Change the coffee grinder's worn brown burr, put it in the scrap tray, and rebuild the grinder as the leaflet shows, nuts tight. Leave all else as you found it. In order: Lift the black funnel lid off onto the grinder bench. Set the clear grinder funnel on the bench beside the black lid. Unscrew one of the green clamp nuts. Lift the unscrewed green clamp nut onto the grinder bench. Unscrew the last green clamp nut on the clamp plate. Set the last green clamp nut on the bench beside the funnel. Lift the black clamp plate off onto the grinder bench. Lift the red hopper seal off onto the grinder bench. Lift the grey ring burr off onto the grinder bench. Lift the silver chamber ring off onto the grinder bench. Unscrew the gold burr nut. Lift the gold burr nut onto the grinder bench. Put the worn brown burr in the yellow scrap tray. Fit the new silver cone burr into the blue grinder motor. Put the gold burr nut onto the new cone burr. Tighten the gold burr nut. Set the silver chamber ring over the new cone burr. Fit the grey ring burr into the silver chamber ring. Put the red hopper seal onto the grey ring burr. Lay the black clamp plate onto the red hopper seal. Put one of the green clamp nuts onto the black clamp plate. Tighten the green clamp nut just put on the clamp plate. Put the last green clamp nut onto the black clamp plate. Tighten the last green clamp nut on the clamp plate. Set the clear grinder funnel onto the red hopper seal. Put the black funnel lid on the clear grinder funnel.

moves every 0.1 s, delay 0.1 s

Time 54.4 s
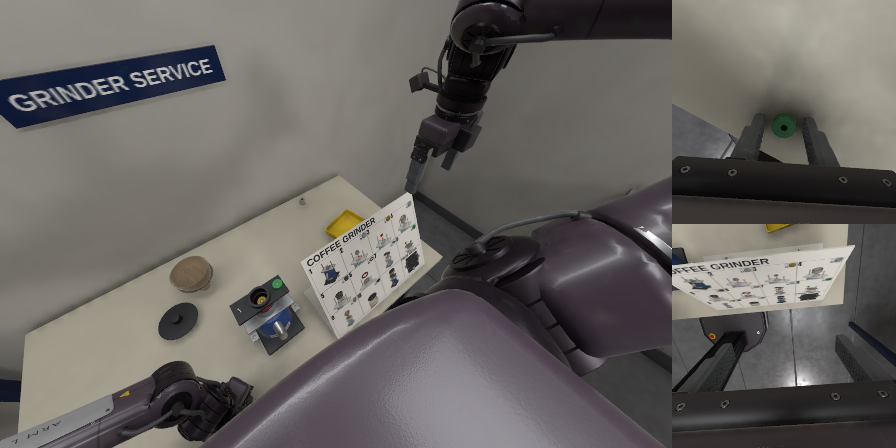C550 R548574342500600500579500562110e594498281 L441686250500600500538500593042e385574221

L501496499500501500500
L501484500500509500500
L502469503500520500491
L504454510500534499500
L506445517500545500500
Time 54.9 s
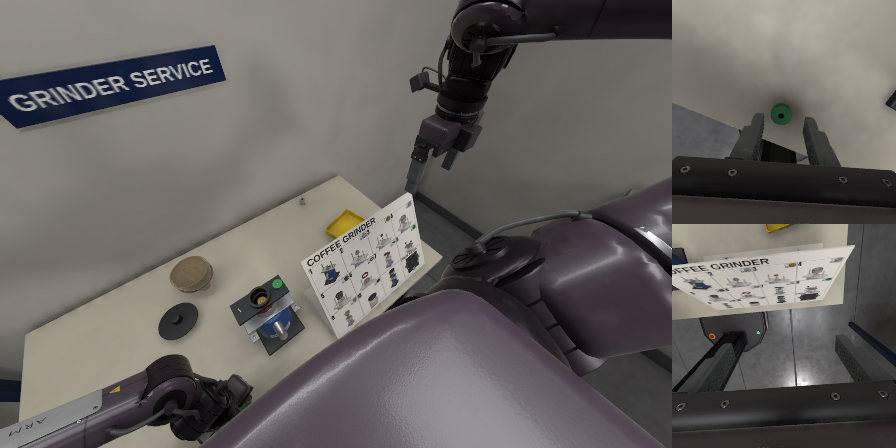C550 R548574342500600500579500562110e594498281 L442677251500600500557500582042e384570222

L507442521500550500500e504456525
L508443523500552500500e506453524
L509445527500552500500
L512448532500552500500
L515454539499552500500
